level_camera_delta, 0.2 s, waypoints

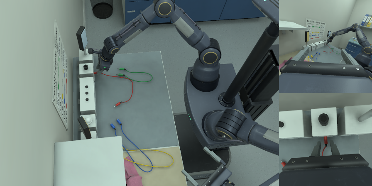R -176 1290 866, -37 93 -6, -15 0 99, 32. L 251 1014 283, -68 7 73, 72 -12 68, 110. Base. Camera 1348, 4 87 49, 100 -4 0

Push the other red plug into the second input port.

R527470486501497499500 L501500500500500500500 B500500500
